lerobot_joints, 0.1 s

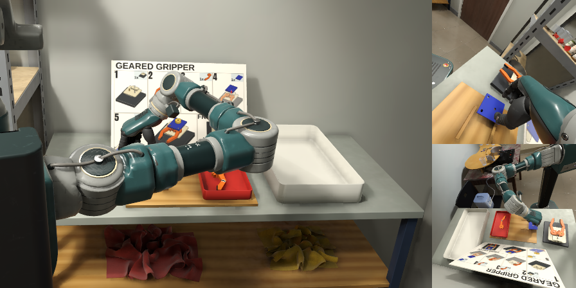R joints 118 88 -114 98 124 -76 -64, 433 -371 81, 1 0 -100, 34 94 0, 23, tips 15 20 124, 15 73 125, 6 43 74, -10 41 66, -22 39 60. Torso joints 584. Base. Camera -683 12 656, 80 -44 -41, -46 -89 7
{"j1.pos": 118.3, "j2.pos": 87.9, "j3.pos": -113.5, "j4.pos": 97.8, "j5.pos": 124.0, "j6.pos": -76.3, "j7.pos": -63.6, "grip.pos": 24, "thumb_x.pos": 15.4, "thumb_y.pos": 19.8, "thumb_z.pos": 124.4, "index_x.pos": 15.4, "index_y.pos": 73.0, "index_z.pos": 125.4, "middle_x.pos": 6.2, "middle_y.pos": 43.4, "middle_z.pos": 74.1, "ring_x.pos": -10.2, "ring_y.pos": 40.6, "ring_z.pos": 66.2, "little_x.pos": -21.7, "little_y.pos": 39.2, "little_z.pos": 59.5, "t1.pos": 583.9, "forward.pos": 0.0, "left.pos": 0.0, "turn_left.pos": 0.0}

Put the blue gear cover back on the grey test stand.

{"j1.pos": 117.3, "j2.pos": 88.2, "j3.pos": -114.0, "j4.pos": 98.1, "j5.pos": 123.8, "j6.pos": -75.0, "j7.pos": -64.4, "grip.pos": 31, "thumb_x.pos": 15.4, "thumb_y.pos": 13.8, "thumb_z.pos": 124.4, "index_x.pos": 15.4, "index_y.pos": 80.0, "index_z.pos": 125.4, "middle_x.pos": 6.6, "middle_y.pos": 43.7, "middle_z.pos": 74.2, "ring_x.pos": -10.3, "ring_y.pos": 41.0, "ring_z.pos": 65.6, "little_x.pos": -21.4, "little_y.pos": 39.3, "little_z.pos": 59.5, "t1.pos": 583.8, "forward.pos": 0.1, "left.pos": 0.0, "turn_left.pos": 0.0}
